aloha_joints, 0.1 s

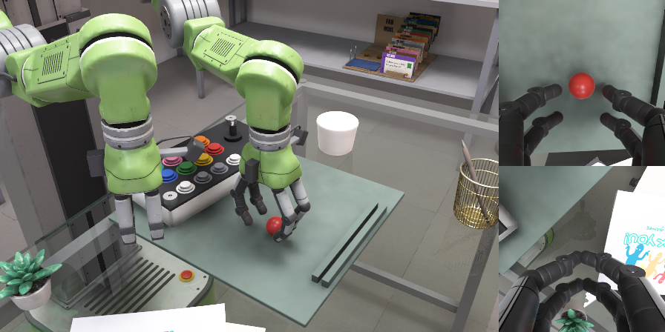R joints 9 -25 86 50 58 -147 93, 461 -262 113, -3 -2 -100, 73 -68 -1, 0, tips 18 -5 147, 18 5 146, -18 7 146, -18 -4 146. L joints -31 29 33 35 139 120 -18, 560 -85 49, 0 0 -100, 99 -14 0, 45, tips 19 30 147, 18 -31 147, -18 -31 147, -18 31 146. Torso joints 657. Base. Camera 871 -600 551, -47 69 -55, 84 55 -2
[-0.533, 0.512, 0.575, 0.604, 2.429, 2.086, -0.316, 0.35, 0.019, 0.030, 0.147, 0.018, -0.031, 0.147, -0.018, -0.031, 0.147, -0.018, 0.031, 0.146, 0.151, -0.445, 1.502, 0.877, 1.005, -2.558, 1.621, 0.00, 0.018, -0.005, 0.147, 0.018, 0.005, 0.146, -0.018, 0.007, 0.146, -0.018, -0.004, 0.146, 0.657, 0.000, 0.000, 0.000]

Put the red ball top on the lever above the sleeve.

[-0.534, 0.522, 0.521, 0.606, 2.465, 2.022, -0.279, 0.36, 0.019, 0.030, 0.147, 0.018, -0.031, 0.147, -0.018, -0.030, 0.147, -0.018, 0.031, 0.146, 0.151, -0.446, 1.503, 0.878, 1.005, -2.558, 1.621, 0.00, 0.018, 0.006, 0.142, 0.018, -0.008, 0.140, -0.018, -0.006, 0.140, -0.018, 0.009, 0.140, 0.657, 0.000, 0.000, 0.000]
